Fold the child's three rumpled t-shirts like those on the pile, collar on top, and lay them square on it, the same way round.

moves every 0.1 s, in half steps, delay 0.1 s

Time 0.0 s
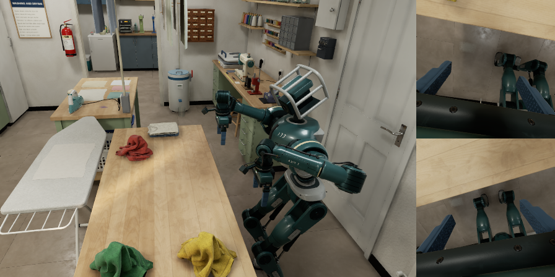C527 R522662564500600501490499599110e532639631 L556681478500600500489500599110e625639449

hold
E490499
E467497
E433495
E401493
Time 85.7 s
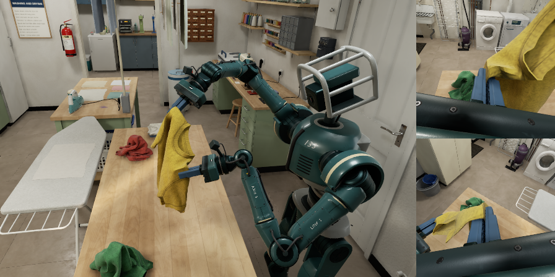C527 R470597480436559451427472562003e546578569 L480636447405530500504513599002e561672401

R514512514505486497500 L518486485489524490500
R516512515502486498500e503510523 L522484487487524490500
R516510515502484498500 L522484487487526490500
R516510515505484497500 L522482489490526488500
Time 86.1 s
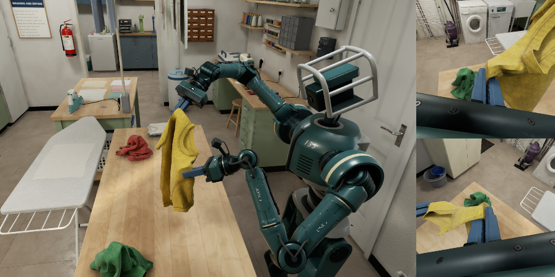C527 R473600483442561446420471553003e546581574 L484633444409538515524520595002e562668393

R515512510505484497500 L522482489490524488500
R515514510505486497500 L522482489489524490500
R519514511505486497500 L522482489489524490500
R518512513504486499500 L524482489489526490500
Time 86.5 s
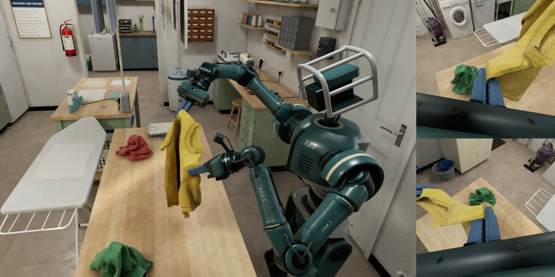C527 R476602486450564442414472543003e545584578 L489629442416546528542525587002e563662387

R518512513502484498500 L524482489489526490500
R518514513505484497500 L521482493489526490500
R520514513504484499500 L521484495487524490500
R523516511506486501500 L521484497485524492500
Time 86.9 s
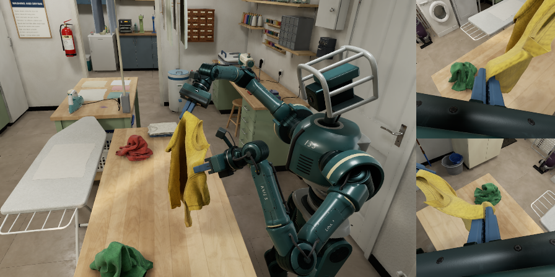C527 R480605489457566438410472532003e545588581 L494625440426555539560528575002e563656384

R523516511510486503500 L519482497484524496500
R525516510510484503500 L519482497484524498500
R525518510510484503500e508504513 L519482497484524498500
R527520510510484503500 L518482499484524496500
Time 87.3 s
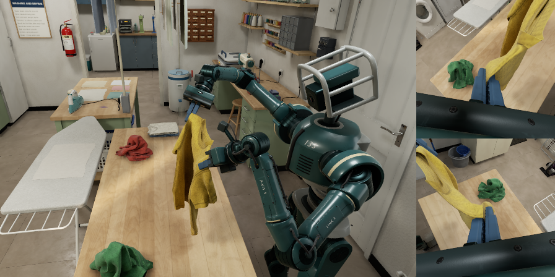C527 R485608491463569438407468520003e546590585 L498622440436562544573532560002e561650382

R528520512509484505500 L518482499484524496500e495460491
R530522513509484505500 L518482501482524497500e500452484
R530520513510484503500 L520480501484522498500e503450482
R527516512510486503500 L518482499486520498500e504458488
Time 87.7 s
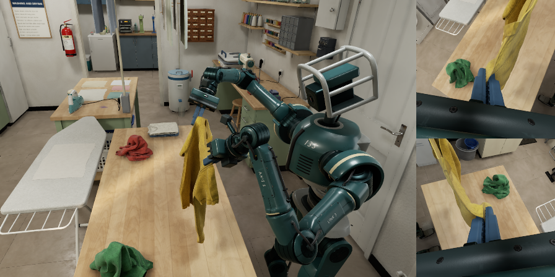C527 R490613494467572439407464507003e547592588 L502618440446570547583536542002e560642381

R521512509506490503500 L514484498490516499500e503468492
R516508504504494503500 L508490499494512499500
R508506503504496501500 L504498501496506499500e503484492
hold
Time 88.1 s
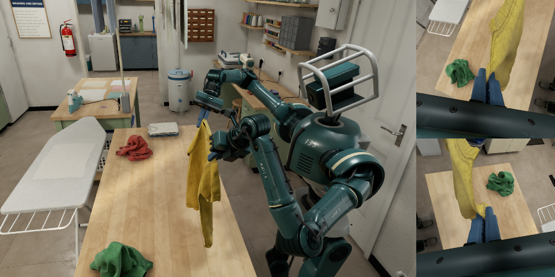C527 R495616496470574440408462498003e549592591 L505615439452574547588538529002e561635379

R500500500500498500500
hold
L502500500
hold
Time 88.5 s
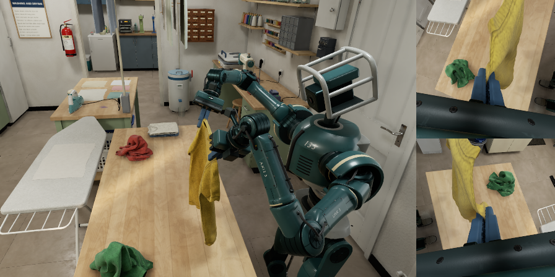C527 R495616496471575440408462497003e549594591 L505614440453574547588538528002e561633378

hold
hold
hold
hold
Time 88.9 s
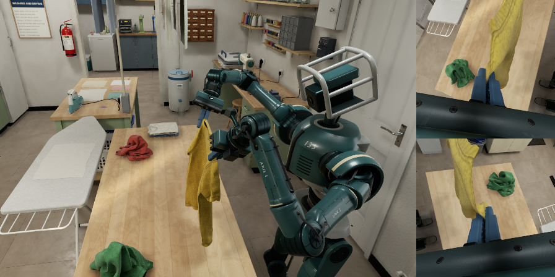C527 R495616496471574440408462497003e549594591 L505614440453574547588538528002e561633378

hold
hold
hold
hold
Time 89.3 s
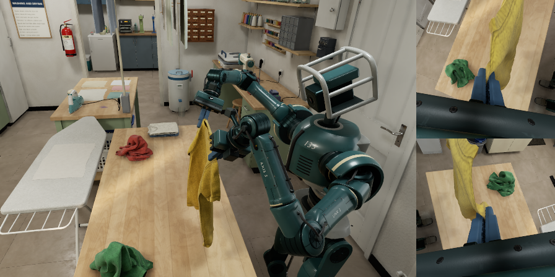C527 R495616496471574440408462497003e549594591 L505615440453574547588538528002e561633378

hold
hold
hold
hold
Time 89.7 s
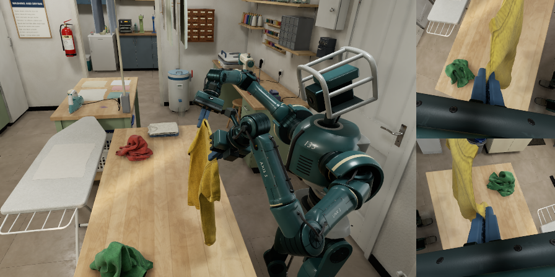C527 R495616496471574440408462497003e549594591 L505615440453574547588538528002e561633378

hold
hold
hold
hold
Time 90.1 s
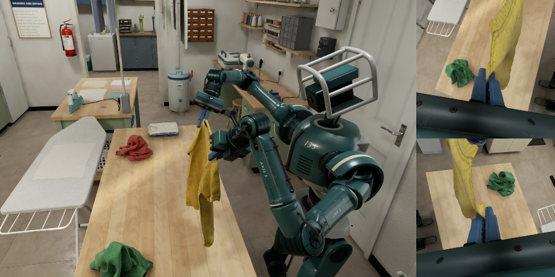C527 R495616496471574440408462497003e549594591 L505615440453574547588538528002e561633378

hold
hold
hold
hold
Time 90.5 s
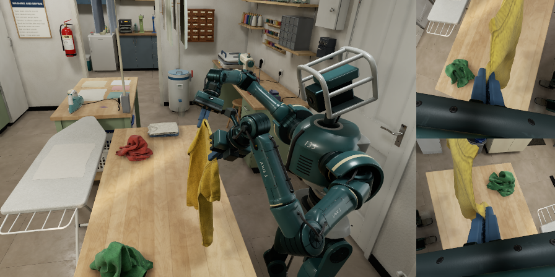C527 R495616496471574440408462497003e549594591 L505615440453574547588538528002e561633378

hold
hold
hold
hold
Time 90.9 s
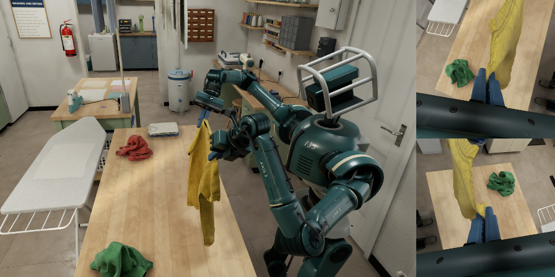C527 R495616496471574440408462497003e549594591 L505615440453574547588538528002e561633378

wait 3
B500498500
B500494500
B500489500
B500485500
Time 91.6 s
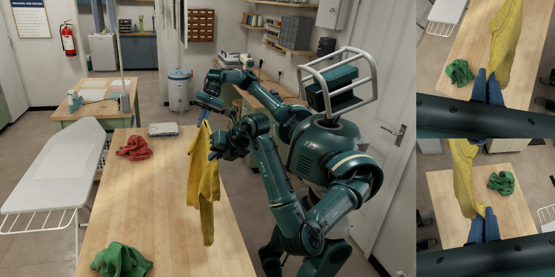C527 R495616497471575440408462497003e549594592 L505615440453574547588538528002e561633379

B500481500
B500478500
B500474500
B500471500
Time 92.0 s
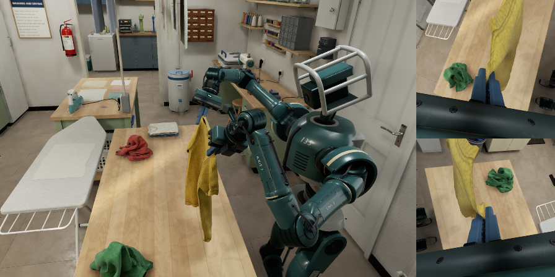C527 R494616504471575440408462497003e547594599 L504615448453574547588538528002e560633386

B500468500
B500466500
B500464500
B500463501
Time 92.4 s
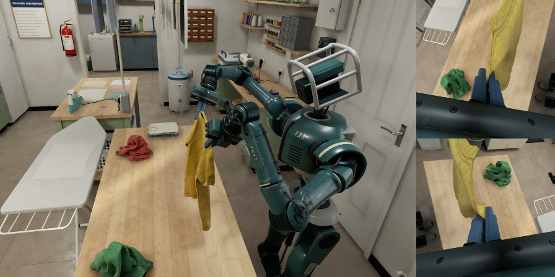C527 R492616518471574440408462497003e545594612 L502615461453574547588538528002e558633399

B499462501
B499461500
B500461500
B500462500
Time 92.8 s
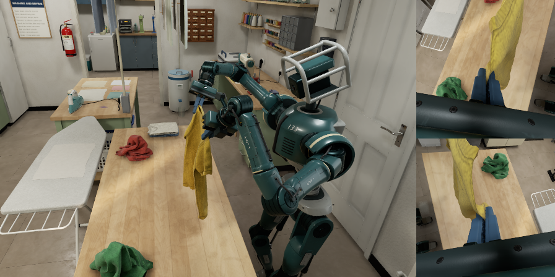C527 R489616533471575440408462497003e543594628 L499615477453574547588538528002e555633415

B500463500
B500465500
B500466500
B500469500
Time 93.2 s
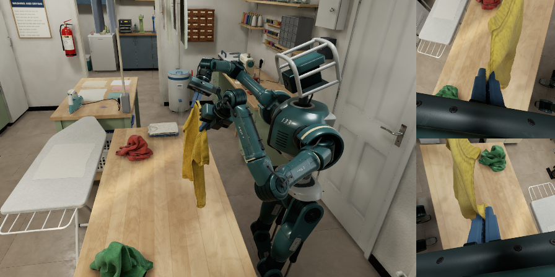C527 R487616549471574440408462497003e540594644 L497614493453574547588538528002e553633431

B500472500
B500475500
B500479500
B500483500
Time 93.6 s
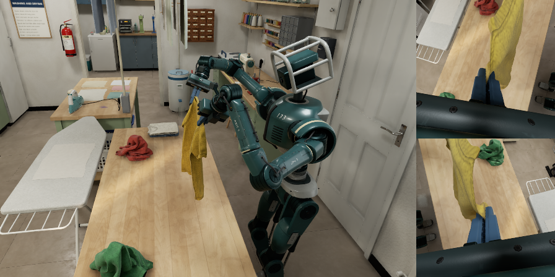C527 R485616561471574440408462497003e538594656 L495615505453574547588538528002e551633443

B500487500
B500491500
B500495500
hold
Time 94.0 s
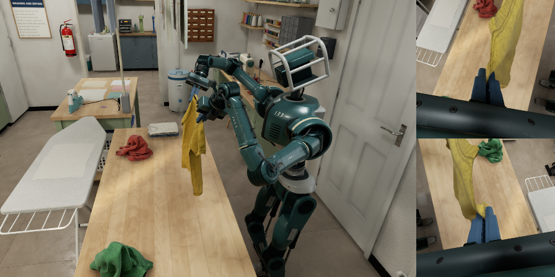C527 R484616567471574440408462497003e537594662 L494614511453574547588538528002e550633449

hold
hold
hold
R506500503 L506500503
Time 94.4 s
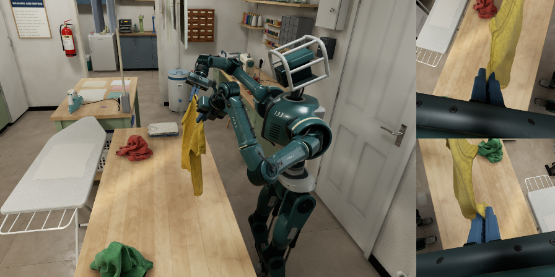C527 R484616567471574440408462497003e537594662 L494615511453574547588538528002e550633449

R514500504500500498500 L514500502500500498500
R525500506501502496500 L526500504501498496500e510490487
R535502509501502494500e514500514 L535500507501498494500e517482480
R547504513501502490500 L549502509501498490500
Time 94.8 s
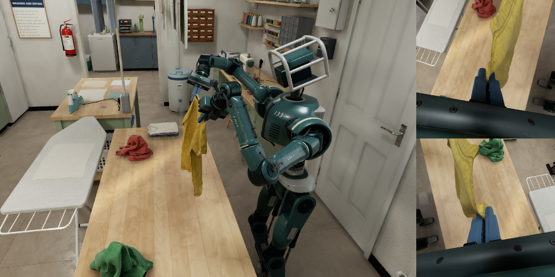C527 R486616568472575440407463497003e538594663 L496615512453575547588537529002e551633448

R556502515502502488500 L559506511502498488500
R564508518504504486500 L563514510500498486500e517494482
R566506518504504486500e529500523 L563512510500498486500e526482476
R564508518502504486500 L563512510502498486500
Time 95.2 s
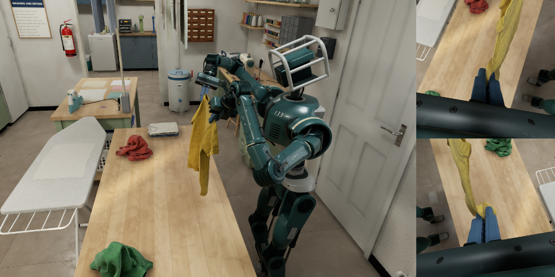C527 R498617572476578442405470499003e542595668 L508616514458578547590530531002e554631445

R564512518502504486500 L565514512502496484500
R564520516504504484500 L561520511501496482500
R565524514505504482500 L559522509500496484500
R559532511504502484500 L560530505500498484500
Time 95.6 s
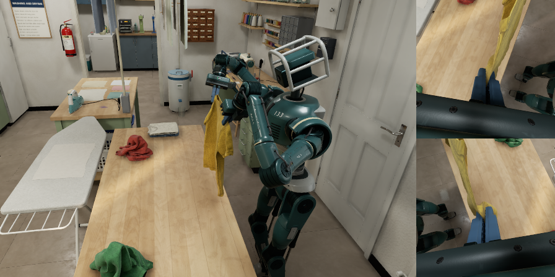C527 R512619576482581445402480502003e547596673 L521619517465582546592520534002e558629442

R553542510506502485500e514508512 L556538504498500484500
R549550509506502485500 L550546505498500484500
R545552509506500487500 L544550507498498486500e523514483
R539554508506500489500 L540554506498498488500
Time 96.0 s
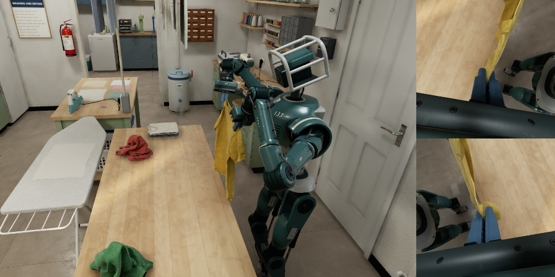C527 R524628578490585448401490504003e550598676 L533627518474585546593509535002e561631439

R534558505506502489500 L534556503498500486500
R522560501506502489500 L522558501498500486500
R512562502506500489500 L514562502498500488500
R506564501505500491500e490510499 L508564503497500491500
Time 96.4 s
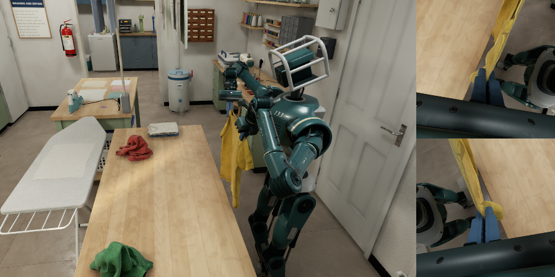C527 R531640579496588452400498504003e550602678 L540639519482588544593501536002e566636436

R502566502505500495500 L504566503499500494500
R502562502503498496500 L502564500499500496500
R502562500503498496500 L498562498499500496500
R502564502503500496500 L498562500499502496500
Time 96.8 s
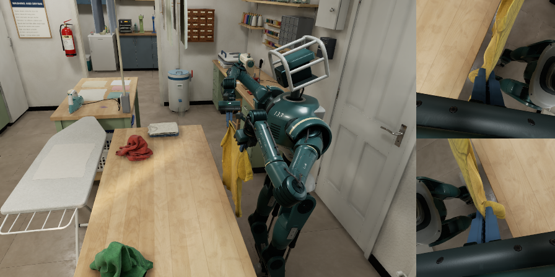C527 R532654580501589455400503504003e547605677 L541653520487589543593496536002e570643435

R499568504503500496500e486514498 L498564502499502496500
R499566504503500496500 L498564502499500496500e520536501
R499566504 L500564500499500496500
R498566502503500496500 L500566498
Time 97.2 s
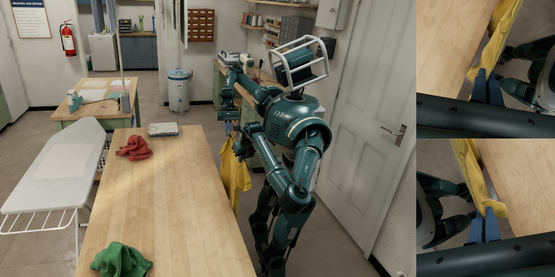C527 R532668580504590457400506503003e544608676 L541667520490590542593494536002e575649434

R496564499503498496500 L498562498498500498500
R498556498 L500554500
R500544500502500498500 L498540500498500498500
R500528500 L500528500
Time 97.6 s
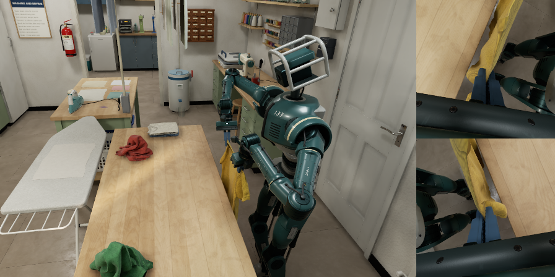C527 R531682580506591458400508502003e540612674 L541680520492591542593492535002e580655434

R500516500 L500518500
hold
R500502500 L500502500
L500500500
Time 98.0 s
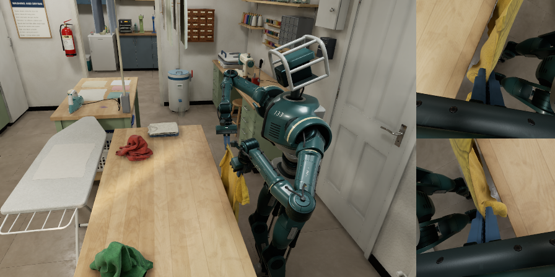C527 R531686580506591459400508503003e538614673 L541685520493591541593492535002e581657434

hold
hold
L500500500500500498500
E500514
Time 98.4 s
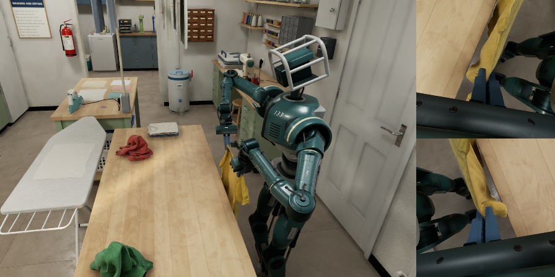C527 R531686580506591459400508503003e538614673 L541685520493591541593492535002e581657434

E500541
E500572
E500590
E500587
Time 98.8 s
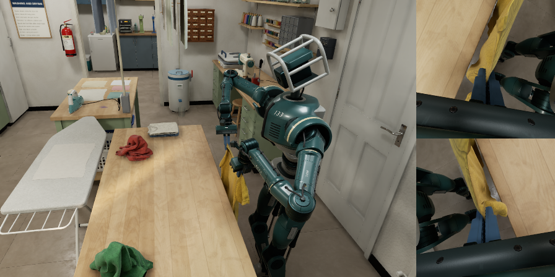C527 R531686580506591459400508503003e538614673 L541685520493591541593491535002e581657435

E500562
hold
hold
hold
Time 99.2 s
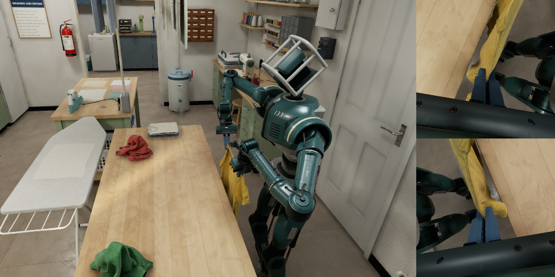C527 R531686580506591459400508503003e538614673 L541685520493591541593491535002e581657435

hold
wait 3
R500506500e502508500 L500506500e500508500
R500520500e502522500 L500520500e500522500
R500536500e500536500 L500536500e502536500
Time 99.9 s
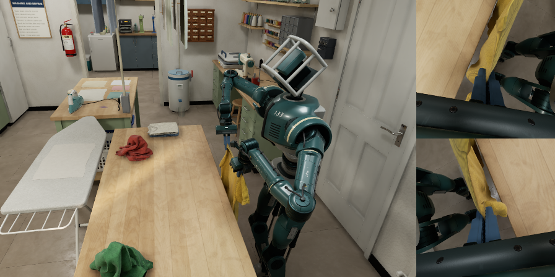C527 R531687580506591459400508503003e538614673 L541685520493591541593491535002e581657435

R500548500e498542500 L500548500e504542499
R500548500e498544500 L500548500e504542499
R500542500e500542500 L500542500e502540498
R500538500e500538500 L500538500e500538500
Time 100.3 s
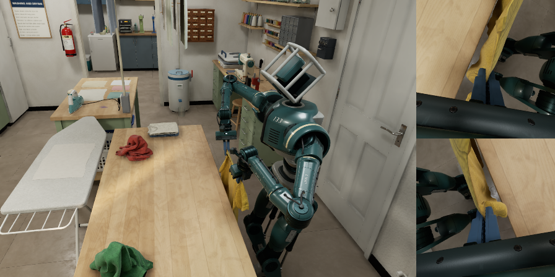C527 R531696580506591459400508503003e538623673 L541694520493591541593491535002e581666435

R500538500e500538500 L500538500e500538500
R500538500e500538500 L500538500e500538500
R500534500e502536500 L500534500e500538500
R500526500e506532503 L500524500e496534499
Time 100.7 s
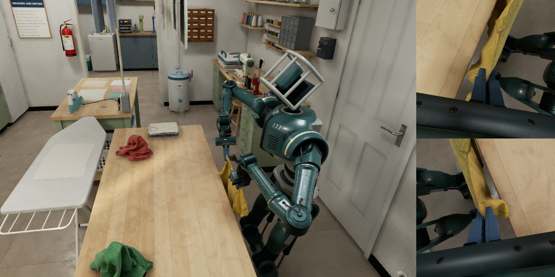C527 R531705580506591459400508503003e538633673 L541704520493591541593491535002e581676435

hold
hold
hold
hold
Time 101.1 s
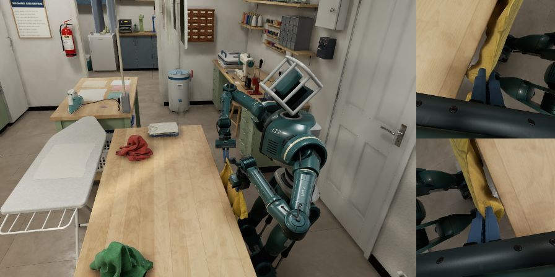C527 R531707580506591459400508503003e538635673 L540705520493591541593491535002e581678435

L500502500
hold
hold
hold
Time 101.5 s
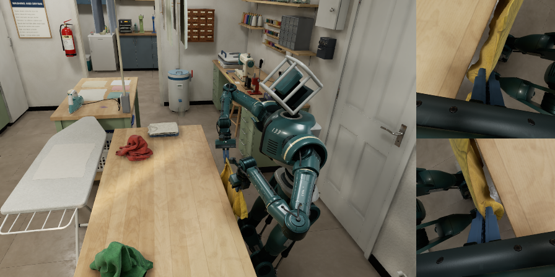C527 R531707580506591459400508503003e538635673 L541706520493591541593491535002e581678435

hold
hold
hold
hold
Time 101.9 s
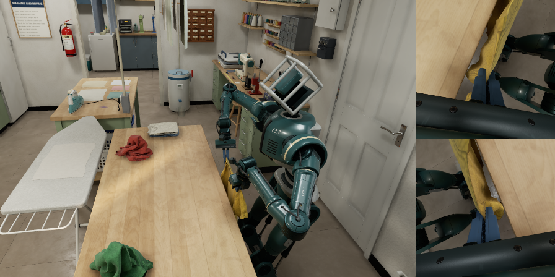C527 R531707580506591459400508503003e538635673 L541706520493591541593491535002e581678435

hold
hold
hold
hold
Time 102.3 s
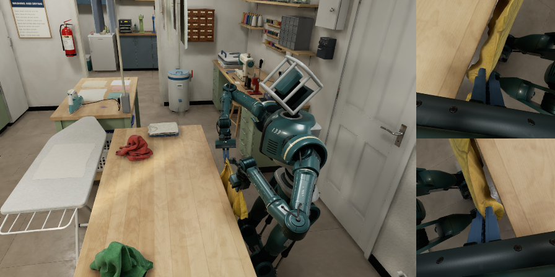C527 R531707580506591459400508503003e538635673 L541706520493591541593491535002e581678435

R498502500 L498504500
R492504499498500500500 L494508499502502500500
R484510496 L488512498502502502500
R479516495498498500500 L480516497
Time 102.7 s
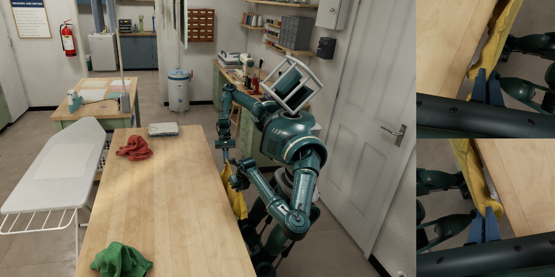C527 R530708580506591459400508503003e538635673 L540707520493591542593491535002e581678435

R470520496496498501500 L472522496504502503500
R462522496496498501500 L464526495506502503500
R458522496495498503500 L458524494503502505500
R456520495495498503500 L456518495503502505500
